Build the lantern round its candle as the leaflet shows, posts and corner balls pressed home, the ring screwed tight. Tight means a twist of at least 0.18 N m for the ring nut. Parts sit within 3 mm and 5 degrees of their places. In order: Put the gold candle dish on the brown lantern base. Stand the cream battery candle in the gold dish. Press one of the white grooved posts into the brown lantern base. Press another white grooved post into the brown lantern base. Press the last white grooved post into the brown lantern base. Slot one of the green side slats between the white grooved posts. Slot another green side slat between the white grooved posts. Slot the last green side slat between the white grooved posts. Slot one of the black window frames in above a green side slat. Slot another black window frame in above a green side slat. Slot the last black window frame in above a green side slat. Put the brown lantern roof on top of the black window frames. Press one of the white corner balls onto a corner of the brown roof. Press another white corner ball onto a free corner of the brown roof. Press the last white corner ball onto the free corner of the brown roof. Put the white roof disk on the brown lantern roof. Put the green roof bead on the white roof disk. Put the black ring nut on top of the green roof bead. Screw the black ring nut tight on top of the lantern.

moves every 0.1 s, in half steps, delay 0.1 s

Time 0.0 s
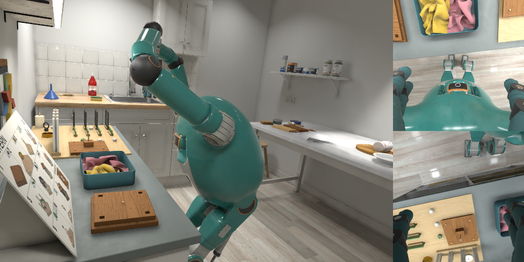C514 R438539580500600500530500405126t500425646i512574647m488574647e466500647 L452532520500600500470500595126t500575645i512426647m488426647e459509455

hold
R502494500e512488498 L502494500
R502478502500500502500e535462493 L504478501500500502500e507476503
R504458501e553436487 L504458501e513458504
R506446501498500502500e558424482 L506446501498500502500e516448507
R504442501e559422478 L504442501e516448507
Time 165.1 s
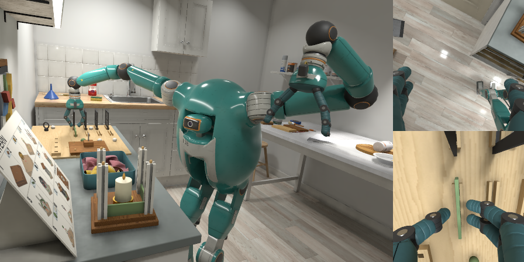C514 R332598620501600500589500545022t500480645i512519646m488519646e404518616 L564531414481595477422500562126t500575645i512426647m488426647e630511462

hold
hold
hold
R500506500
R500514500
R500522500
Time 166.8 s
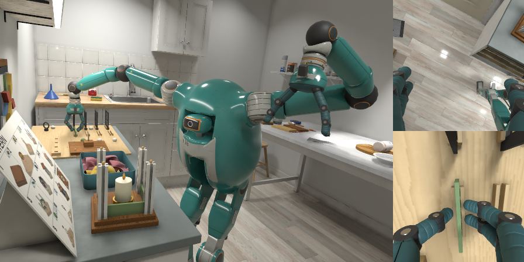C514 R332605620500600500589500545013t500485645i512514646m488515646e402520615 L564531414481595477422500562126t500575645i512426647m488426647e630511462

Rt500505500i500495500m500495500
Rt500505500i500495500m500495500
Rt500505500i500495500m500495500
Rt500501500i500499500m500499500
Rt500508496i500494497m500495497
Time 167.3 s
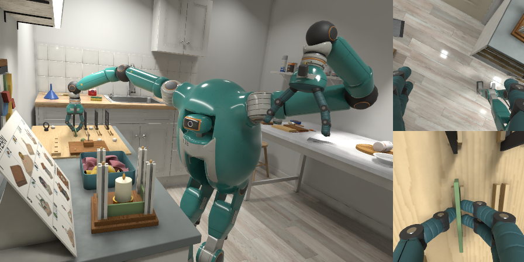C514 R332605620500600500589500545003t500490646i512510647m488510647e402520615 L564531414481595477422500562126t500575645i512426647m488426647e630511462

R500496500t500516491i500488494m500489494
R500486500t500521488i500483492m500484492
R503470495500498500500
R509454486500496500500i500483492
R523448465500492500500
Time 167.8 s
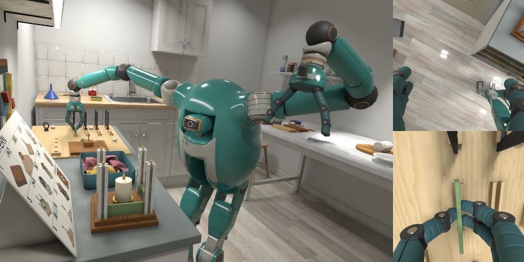C514 R333599618500600500589500546000t500492645i512509647m488509646e404517617 L563531414481595477422500562126t500575645i512426647m488426647e630511462

R541452439502484500500
R553458418502480500500e539474539
R557462407500478500500
R558464405500478498500
R561464408500478498500
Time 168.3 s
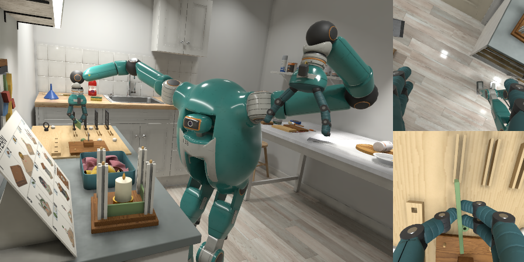C514 R347587597500600501579500561000t500492645i512509647m488509646e413510626 L564531414481595477422500562126t500575645i512426647m488426647e630511463

R561464406500476500500
R562464404500476500500
R562468402500476498500
R562472402500478498500
R562478402500476498500
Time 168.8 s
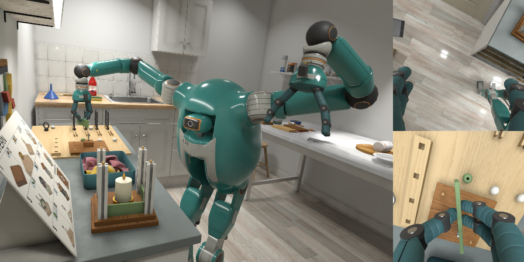C514 R364578570499600501563500577000t500492645i512509647m488509646e413509625 L564531414481595477422500562126t500575645i512426647m488426647e630511463

R562480404500476498500
R564482401502476498500
R564482401502476498500
R564482401500476498500
R564482401500478498500
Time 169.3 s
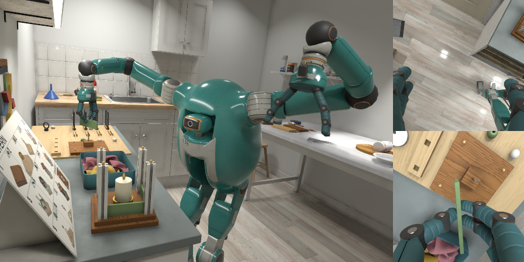C514 R381573543499600502544498590000t500492645i512509647m488509646e404511613 L564531414481595477422500562126t500575645i512426647m488426647e630511463

R564480401500478500500e462506424
R563480399500476500500e464502413
R561478400500476498500e469500408
R561480400500476498500e475496397
R561482400500476500500
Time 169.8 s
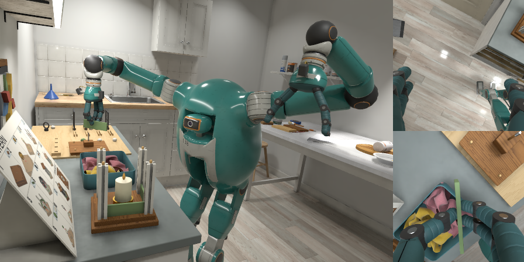C514 R400567513499600503521498598000t500492645i512509647m488509646e395512589 L564531414481595477422500562126t500575645i512426647m488426647e630511462

R564482401500476500500
R564480401500476498500
R562482404502476498500
R564480401500476500500
R564482401500476500500e527490392
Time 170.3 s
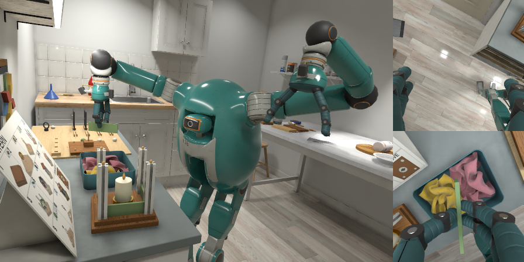C514 R415562489499600503500497600000t500492645i512509647m488509646e395511558 L563531414481595477422500562126t500575645i512426647m488426647e630511462

R564480401500476500500e538486394
R562480402500478500500
R562480402500478500500
R564482401500476500500
R560482404498476500500
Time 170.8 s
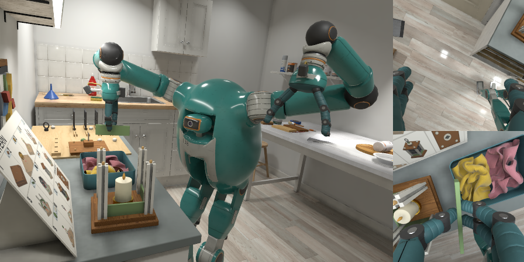C514 R433557462499600505478495597000t500492645i512509647m488509646e409509529 L563531414481595477422500562126t500575645i512426647m488426647e630511462

R556484411498478498500
R547492427500482498500
R534504448500488500500t500518490i500482491
R520514469498492500500
R507518486
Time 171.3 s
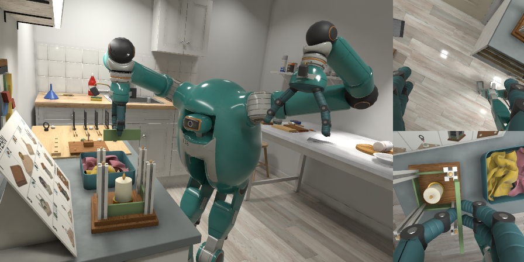C514 R444556444499600504464496593000t500492645i512509646m488509646e424510513 L564531414481595477422500562126t500575645i512426647m488426647e630511462

R502516498
R500508500
hold
R500500500
hold
hold
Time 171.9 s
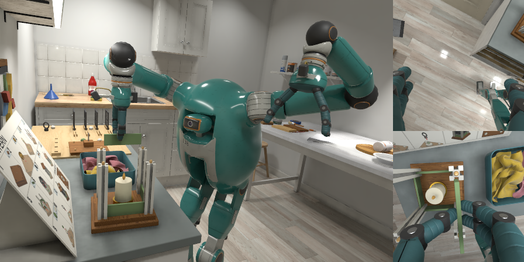C514 R444558444499600504464496593000t500492645i512509646m488509646e424511513 L564531414481595477422500562126t500575645i512426647m488426647e630511463

hold
R500506500504502499500
R500510498505502497500
R500512498507502496500
R500510500
R500512500502502500500
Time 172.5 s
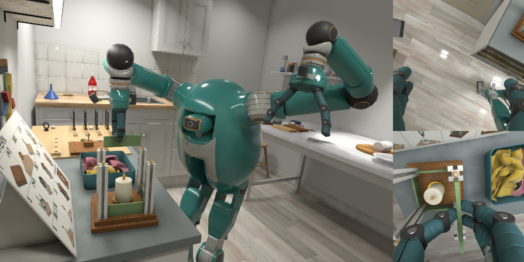C514 R444560443501600508465493593000t500492645i512509646m488509646e426513511 L564531414481595477422500562126t500575645i512426647m488426647e630511463

R500510500
R498508498
hold
R498504500499500504500
R502506502498500509500
